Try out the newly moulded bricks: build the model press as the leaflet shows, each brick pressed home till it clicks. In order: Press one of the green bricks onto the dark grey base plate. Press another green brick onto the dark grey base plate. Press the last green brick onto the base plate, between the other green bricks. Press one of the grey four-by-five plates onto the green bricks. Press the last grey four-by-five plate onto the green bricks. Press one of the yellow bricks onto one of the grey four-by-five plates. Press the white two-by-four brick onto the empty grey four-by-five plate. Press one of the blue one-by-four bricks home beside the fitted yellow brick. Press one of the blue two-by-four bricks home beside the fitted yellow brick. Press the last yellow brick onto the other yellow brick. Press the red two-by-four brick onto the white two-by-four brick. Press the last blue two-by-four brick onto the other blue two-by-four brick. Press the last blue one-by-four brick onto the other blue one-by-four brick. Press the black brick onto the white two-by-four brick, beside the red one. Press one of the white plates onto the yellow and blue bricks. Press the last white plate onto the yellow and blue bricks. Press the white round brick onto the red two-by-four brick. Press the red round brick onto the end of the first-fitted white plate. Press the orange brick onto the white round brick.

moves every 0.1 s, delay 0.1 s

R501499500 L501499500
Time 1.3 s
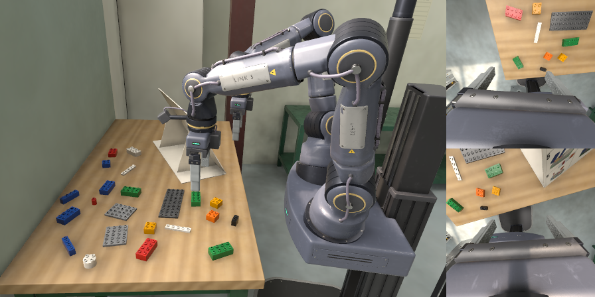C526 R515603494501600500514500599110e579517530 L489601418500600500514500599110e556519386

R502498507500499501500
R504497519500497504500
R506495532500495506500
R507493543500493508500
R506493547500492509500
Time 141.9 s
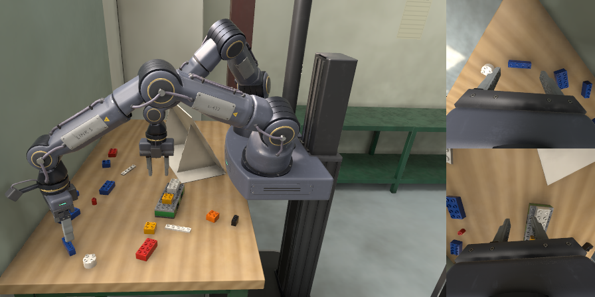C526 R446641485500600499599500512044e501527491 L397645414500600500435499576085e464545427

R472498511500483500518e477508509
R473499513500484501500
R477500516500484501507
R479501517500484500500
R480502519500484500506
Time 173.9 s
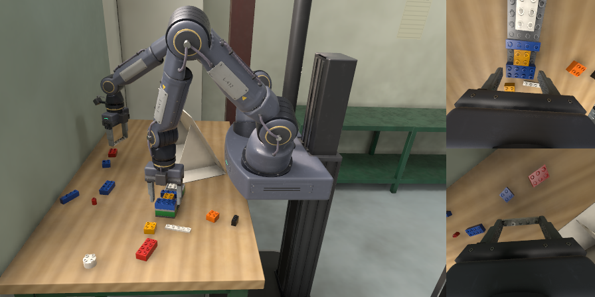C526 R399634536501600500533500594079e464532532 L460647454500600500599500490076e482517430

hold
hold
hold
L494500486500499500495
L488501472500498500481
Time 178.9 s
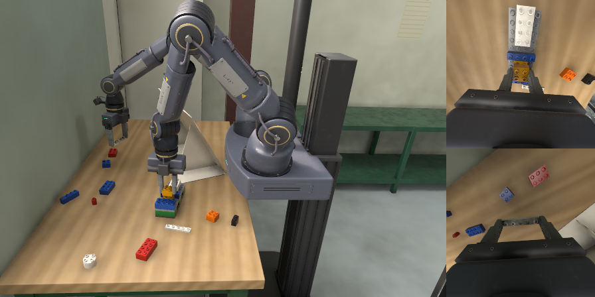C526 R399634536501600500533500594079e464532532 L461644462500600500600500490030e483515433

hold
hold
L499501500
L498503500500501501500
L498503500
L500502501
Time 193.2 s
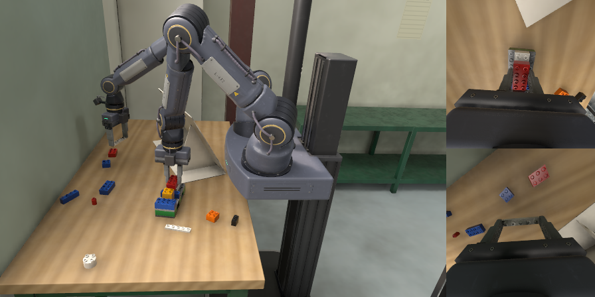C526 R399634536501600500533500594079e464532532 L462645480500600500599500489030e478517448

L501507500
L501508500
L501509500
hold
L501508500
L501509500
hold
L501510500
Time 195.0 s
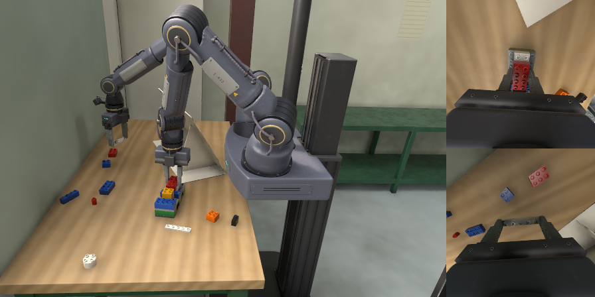C526 R398635536501600500533500594079e464532532 L462646480500600500599500489039e478517449

L501498500
L500494500
L500488500
L501484500
L501483500
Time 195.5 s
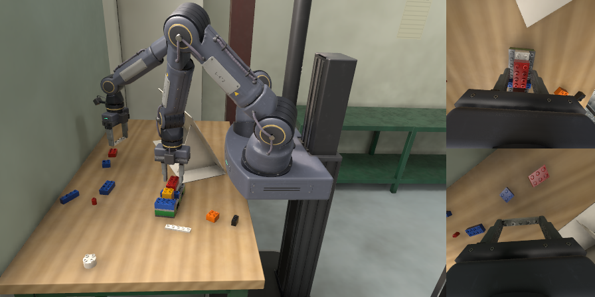C526 R399634536501600500533500594079e464532532 L462643480500600500599500489044e479516447

L501489500
L501495500
hold
hold
L495500501500497500500
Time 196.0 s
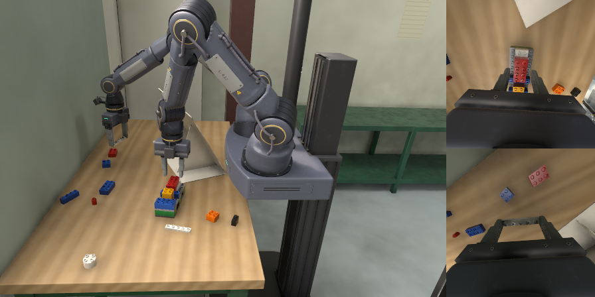C526 R399634536501600500533500594079e464532532 L462639480500600500599500489044e482513445

L489500501500493500500
L483499503500488500500
L479499504500485500505
L477499504500484500500
L477499503500484500506
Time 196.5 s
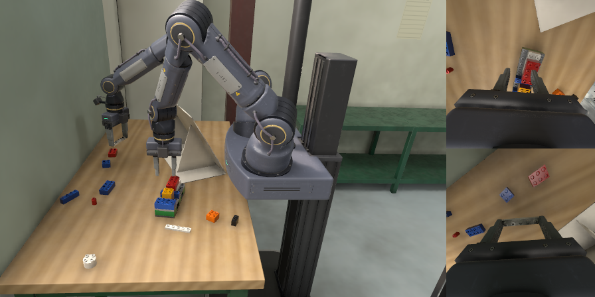C526 R399634536500600500533500594079e464532532 L454639481500600500600500507044e480515445

L477499503500484500500
L478499503500484500509
L477499502500484501500
L479499502500485501504
L479499503500485500500
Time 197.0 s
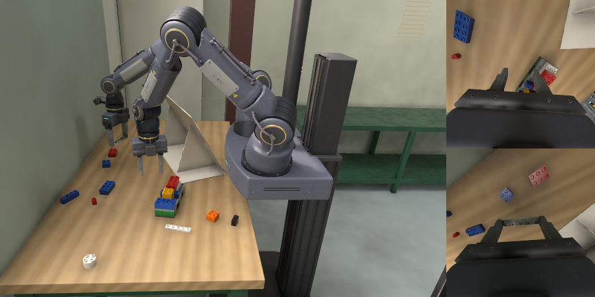C526 R399634536500600500533500594079e464532532 L442638482500600500594500535057e477518447

L479499504500484500504
L480501504500484500500
L480502503500484500503
L479504503500484500500
L479504503500484501504
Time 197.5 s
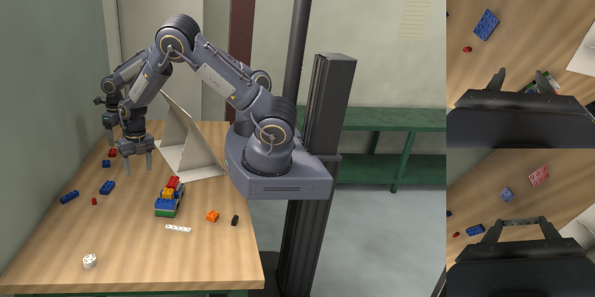C526 R399634536500600500533500594079e464532532 L429639484501600500578499563064e472524451

L479504503500484501500
L480504503500484500504
L480505503500484500500
L480506503500484501503
L481506504500485501500
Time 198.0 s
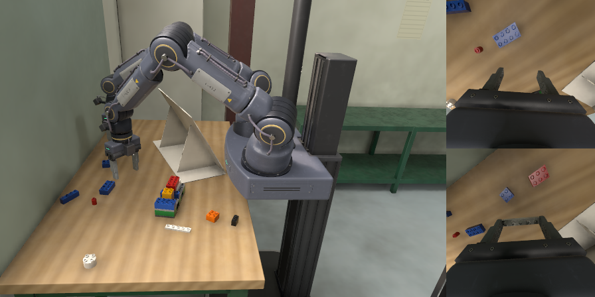C526 R399634536500600500533500594079e464532532 L418642486500600500557499582075e468530455

L481506504500484500504
L482507505500484500500
L482509504500484500500
L483510504500485501500
L482510502500485501500
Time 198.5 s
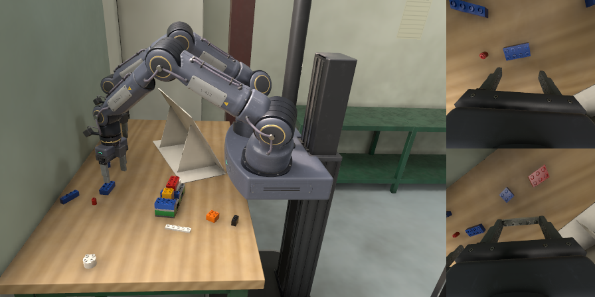C526 R399634536500600500533500594079e464532532 L409646488501600500534500594079e464537460

L483509502500485500500
L485508501500486500506
L489506501500490501500
L493504500500493501500
L497502500
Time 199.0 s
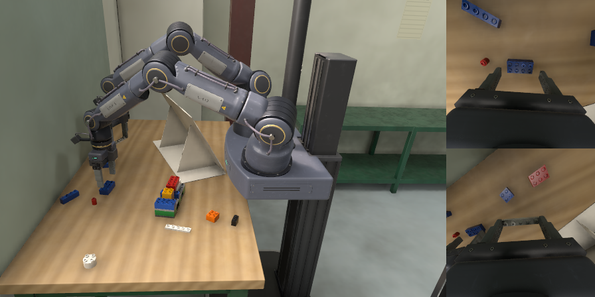C526 R399634536501600500533500594079e464532532 L401650488500600500511500599085e461546463

L500501500500499500497
hold
L501499500
hold
hold
hold
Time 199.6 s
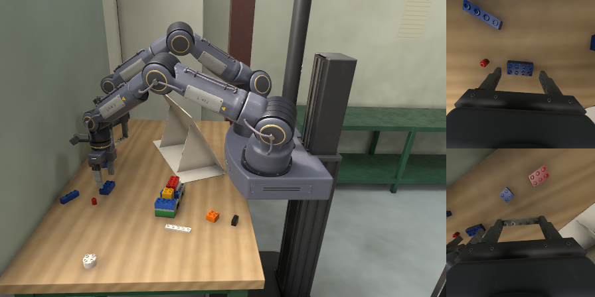C526 R399634536501600500533500594079e464532532 L400651488500600500509500600082e460548464

L501506499
L502512499
L502515499
L501514499500499501500
L501511499
L502508500
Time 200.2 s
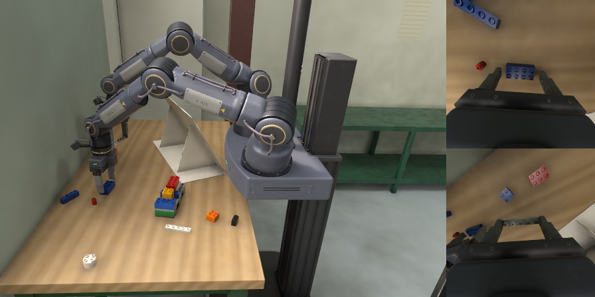C526 R399634536501600500533500594079e464532532 L400657488500600500509500600082e459551464

hold
hold
hold
L501499500500500500460
L501499500500500500460
L502499500500500500460
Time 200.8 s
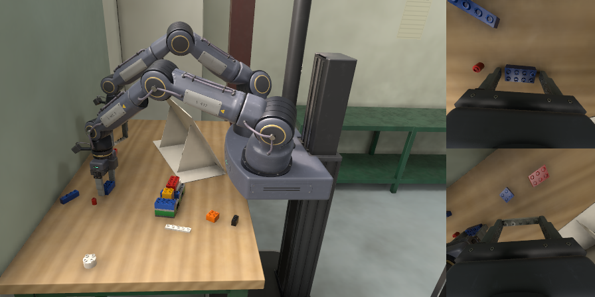C526 R399634536501600500533500594079e464532532 L400659488499600500509500600082e459552464

hold
L501499500500500500460
L500500500500500500490
L501500500500500500490
L501499499500500500490
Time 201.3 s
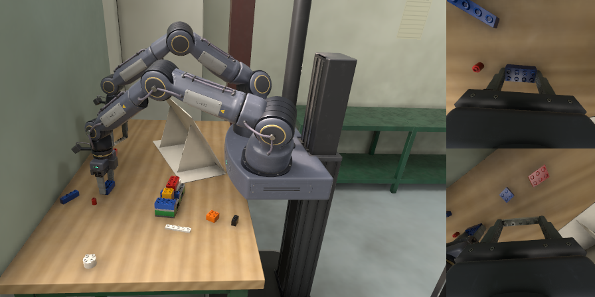C526 R399634536501600500533500594079e464532532 L400659488500600500509500600062e459552464

hold
hold
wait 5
L502490500
L502481500500501500500
L502476499500505500500
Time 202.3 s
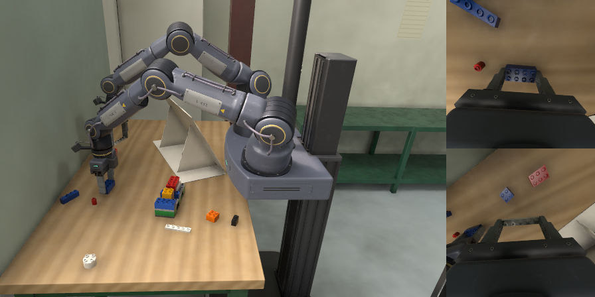C526 R398635536501600500533500594079e464532532 L400656488500600500509500600062e459551464

L503479497500509500500
L506482495500513500500
L508485493500515500500
L512487488500517500500
L515489485500516499500
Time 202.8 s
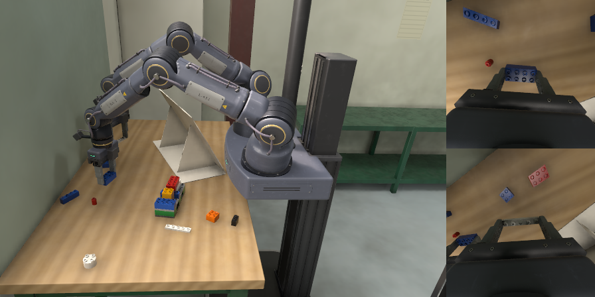C526 R399634536501600500533500594079e464532532 L403647486500600500529500596062e461543461

L518489483500516500500
L520490483500516500500
L521491482500517500500
L523493482500517499500
L524493481500516500500
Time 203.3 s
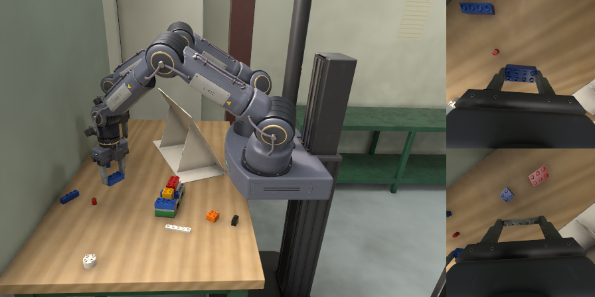C526 R399634536501600500533500594079e464532532 L413642477500600500556500583062e466533452

L525493480500516500500
L525494481500517500500
L524495483500517499500
L523496485500516499500
L523497487500516500500
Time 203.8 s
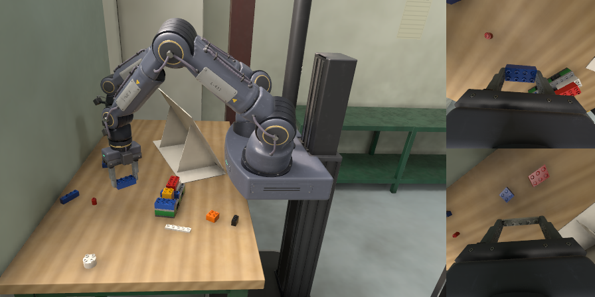C526 R399634536501600500533500594079e464532532 L426639467500600501580499560062e473524440

L526499487500516500500
L530498487500517500500
L532499487500516500500
L533499488500516500500
L533499488500516500500
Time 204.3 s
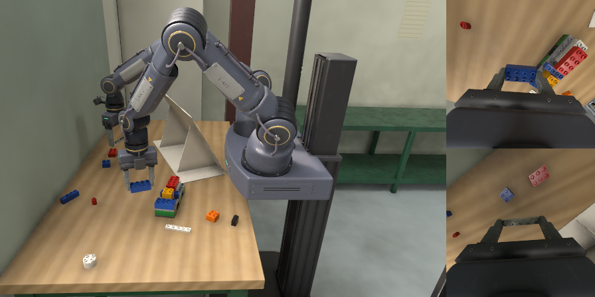C526 R399634536501600500533500594079e464532532 L440639461500600501593500537062e479519435

L533499489499517500500
L532499490500517500500
L529500491500516500500
L525500492500516500500
L519500494500516500500
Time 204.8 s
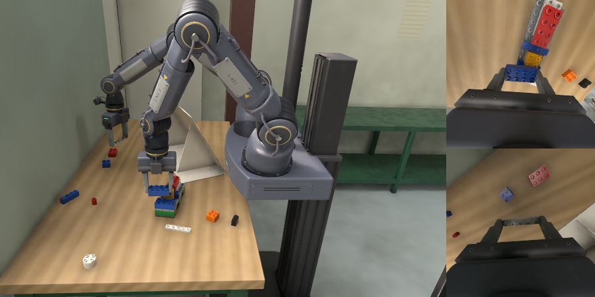C526 R399634536501600500533500594079e464532532 L457639455500600500600500505062e487513429

L512501496500514500500
L506504498500510499500
L503510500500506499500
L502514501
L502511501
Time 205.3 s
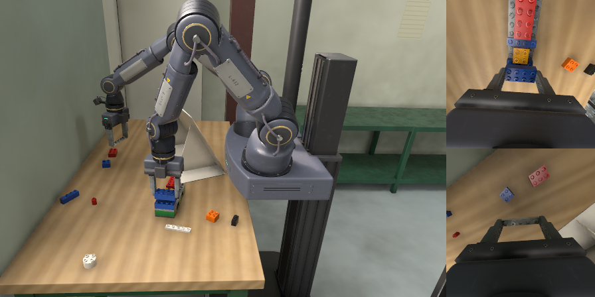C526 R399634536500600500533500594079e464532532 L460642454501600501599499489062e486514427

L501503501500500501500
L501499500
L501499500
hold
L500500501
L499500502
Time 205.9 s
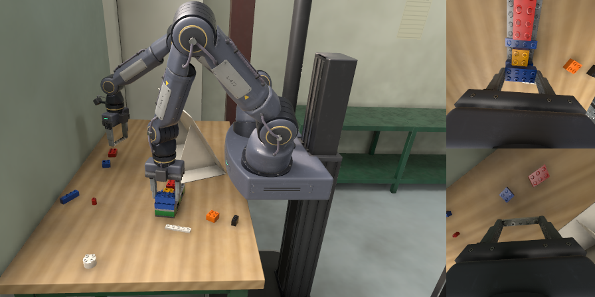C526 R399634536500600500533500594079e464532532 L460644454500600501599500489062e484515429

L500500502
hold
L501501501
hold
L501500500
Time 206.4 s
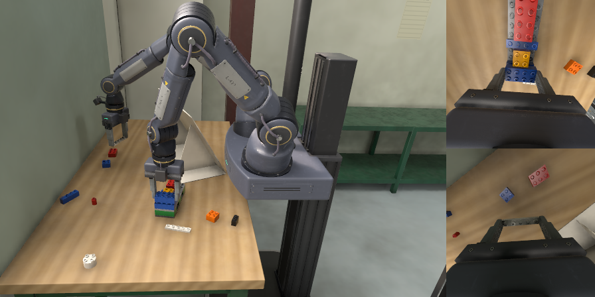C526 R399634536501600500533500594079e464532532 L460645455500600501599500489062e483516429

L501500500
hold
L501501500
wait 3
L501501501
L500500501
hold
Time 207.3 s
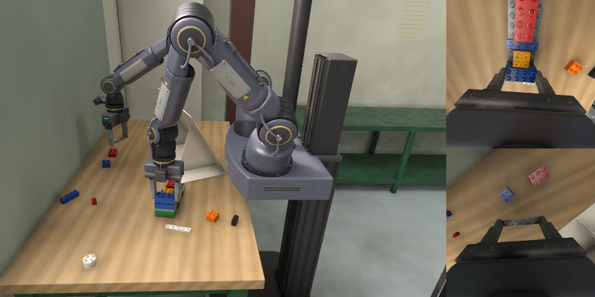C526 R399634536500600500533500594079e464532532 L460645455500600501599500489062e483516430

L500500501
L501500501
hold
hold
hold
hold
L501500501
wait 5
L501502501
L501505501
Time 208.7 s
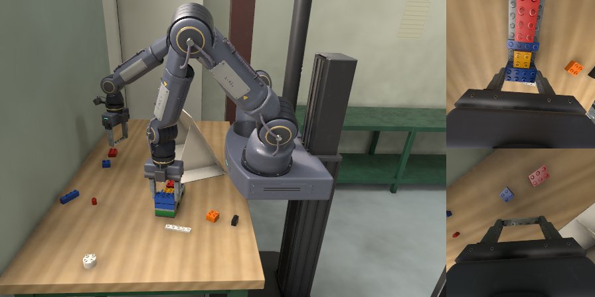C526 R399634536501600500533500594079e464532532 L459645455500600501599500489062e483516430

L501507501
L501509501500500500500
L501509501
L502508501
L502509501
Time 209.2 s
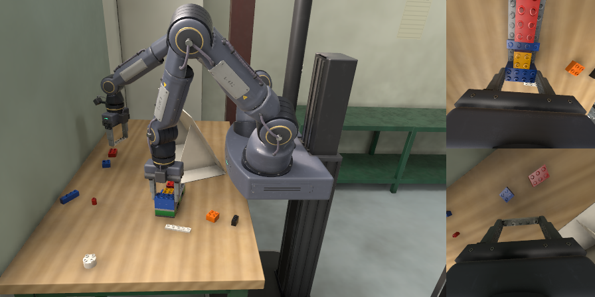C526 R399634536500600500533500594079e464532532 L459646455500600500599500489062e482517431

L501510501
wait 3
L502511501
hold
hold
L501497500
L501495501500500500514
hold
hold
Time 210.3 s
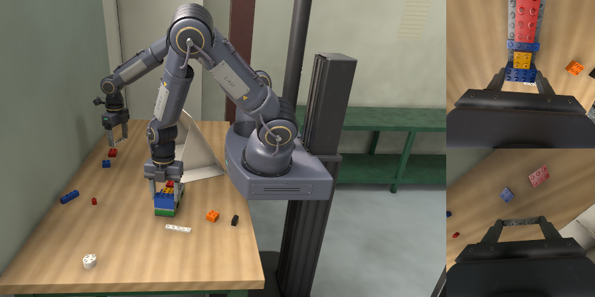C526 R398635536501600500533500594079e464532532 L459645455500600500599500489062e483516431

hold
hold
hold
L501498500
L501494500
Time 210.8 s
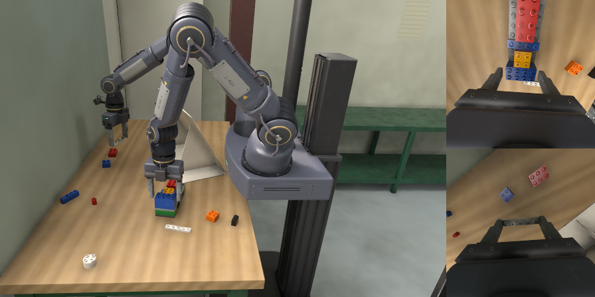C526 R399634536501600500533500594079e464532532 L459645455500600500599500489076e483516430

L501488500
L501484500
L501484500
L501490500
L501496500
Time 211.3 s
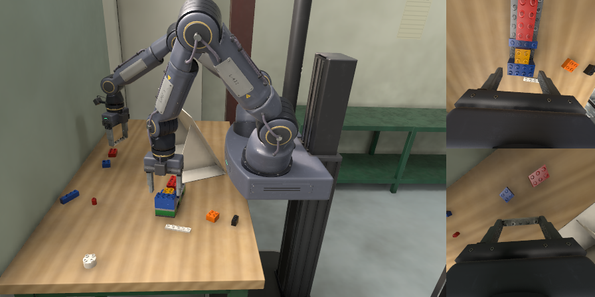C526 R399634536501600500533500594079e464532532 L459638455500600500599500489076e488512428

hold
hold
L496500501501496500500
L489500503502492500500
L483499504502488500500
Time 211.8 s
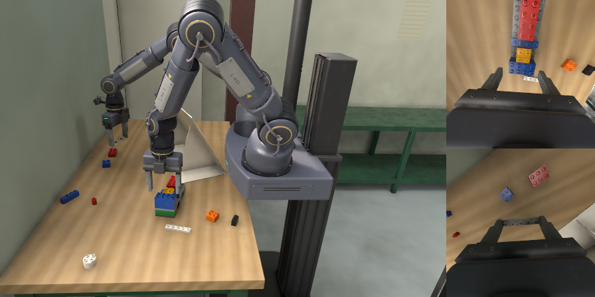C526 R399634536500600500533500594079e464532532 L457638455500600502600500494076e488513427

L478499505503485501500
L475500506503483501500
L473500507503483501500
L473500508503483501500
L472500508504483501500
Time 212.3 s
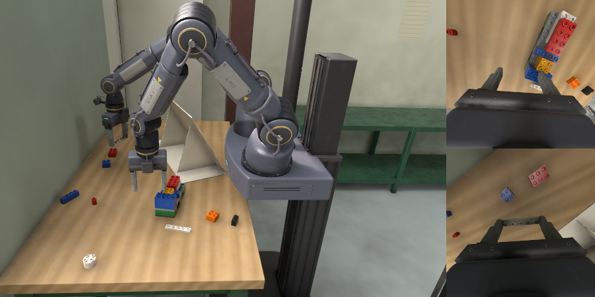C526 R399634536500600500533500594079e464532532 L444638458498600506597501523076e483517428

L470500508504483501500
L468500507503483501500
L467501508503484501500
L466502509503485502500
L463503509503486503500
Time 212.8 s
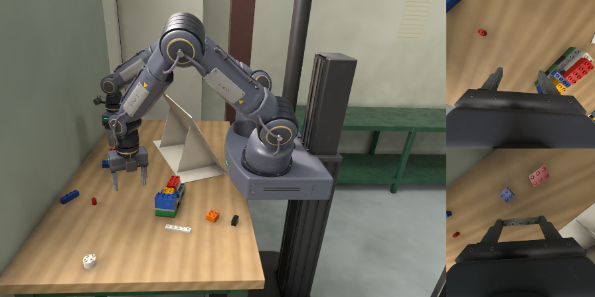C526 R399634536500600500533500594079e464532532 L428639462494599511587500549076e478521430

L463504508503486504500
L462506507503486504500
L462507507503487503500
L459508508503486503500
L457509509503486504500
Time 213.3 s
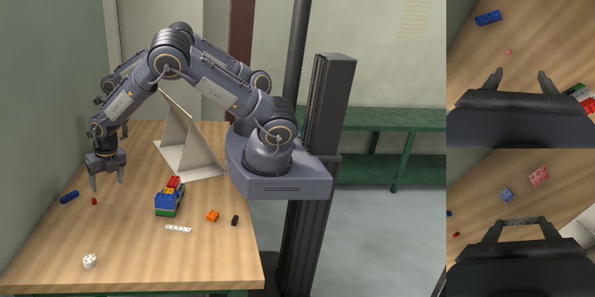C526 R399634536500600500533500594079e464532532 L406643466485598514571501571076e468533435

L456510510503486504500
L456510510503486504500
L458510509503488503500
L462509508503489503500
L470508505502491503500
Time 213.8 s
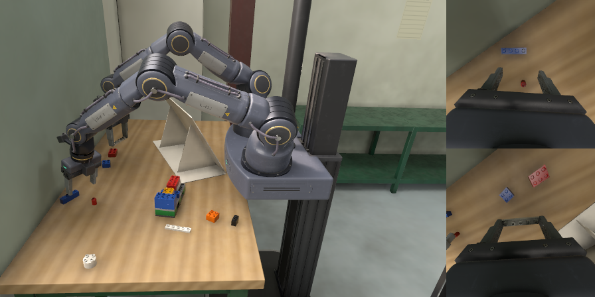C526 R398634536500600500533500594079e464532532 L383648470477596514552500585076e459549443

L478507503501494503500
L488504502501497502500
hold
hold
hold
